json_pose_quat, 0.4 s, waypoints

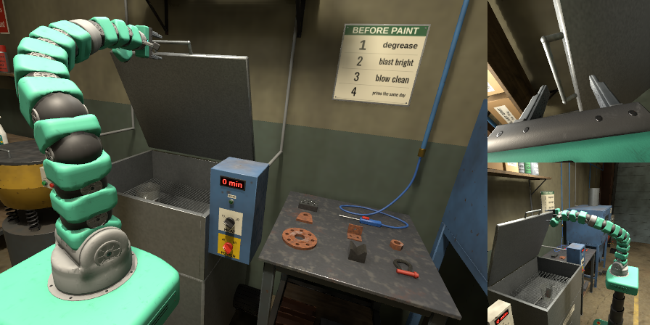R 657 276 751, 100 5 -6, -6 0 -100, 73. Camera -340 -480 653, 90 30 -31, 34 -94 7
{"arm": {"position": [0.657, 0.276, 0.751], "rotation": [0.495, -0.528, 0.503, -0.473], "gripper": 0.073}}

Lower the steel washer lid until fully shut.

{"arm": {"position": [0.698, 0.293, 0.774], "rotation": [0.499, -0.512, 0.498, -0.492], "gripper": 0.055}}
